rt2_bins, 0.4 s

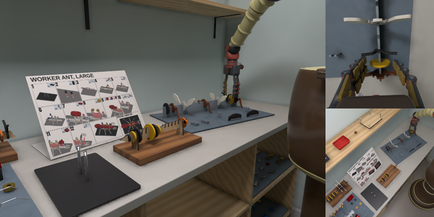R 766 -86 95, 0 0 -100, 99 17 0, 70. Base. Camera -431 849 338, 90 -36 -23, -37 -93 0

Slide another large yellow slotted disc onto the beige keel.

0 128 128 120 128 128 128 121 128 128 128
